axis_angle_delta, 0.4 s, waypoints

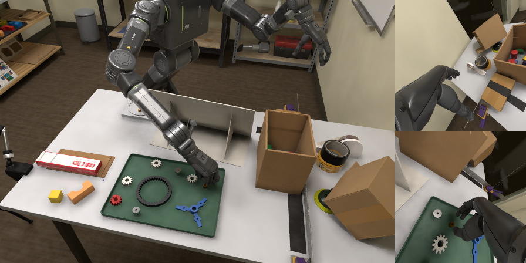R 558 -468 59, 0 0 -100, 95 32 0, 26, tips 15 27 124, 24 67 126, 6 67 125, -10 40 66, -21 39 59. L 621 83 351, 0 0 -100, -100 0 0, 96, tips 15 12 123, 21 -106 124, 4 -106 125, -13 -107 122, -28 -104 102. Base. Camera 936 -982 871, -47 57 -67, 76 65 2

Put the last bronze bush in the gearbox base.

right position: 0.0 -0.3 -3.8; gripper: 2.5; thumb: 0.0 0.0 0.0; index: 0.0 0.0 0.0; middle: 0.0 -0.1 0.0; ring: 0.0 0.0 -0.1; little: 0.0 0.0 0.0
left position: 0.0 0.0 0.0
base: 0.0 0.0 0.0
